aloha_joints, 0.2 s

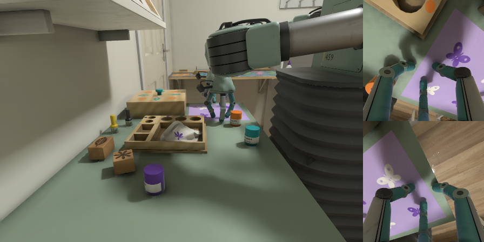R joints 95 69 -108 120 -123 93 -8, 395 -355 14, 0 0 -100, -85 -53 0, 42, tips 0 -29 146, 25 15 146, -25 15 146. L joints 81 -9 -90 89 -136 112 34, 385 -152 15, 0 0 -100, 88 -47 0, 42, tips 0 29 147, 25 -14 147, -25 -15 146. Torso joints 264. Base. Camera 454 566 261, 10 -93 -35, -99 -10 -3
[1.406, -0.160, -1.567, 1.554, -2.374, 1.947, 0.592, 0.29, 0.000, 0.029, 0.147, 0.025, -0.014, 0.147, -0.025, -0.015, 0.146, 1.660, 1.201, -1.880, 2.098, -2.147, 1.621, -0.145, 0.30, 0.000, -0.029, 0.146, 0.025, 0.015, 0.146, -0.025, 0.015, 0.146, 0.264, 0.000, 0.000, 0.000]

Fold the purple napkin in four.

[1.400, -0.161, -1.573, 1.548, -2.377, 1.941, 0.591, 0.30, 0.000, 0.029, 0.147, 0.025, -0.014, 0.147, -0.026, -0.014, 0.147, 1.651, 1.201, -1.881, 2.094, -2.149, 1.609, -0.143, 0.27, 0.000, -0.027, 0.146, 0.022, 0.013, 0.146, -0.023, 0.013, 0.146, 0.263, 0.000, 0.000, 0.000]
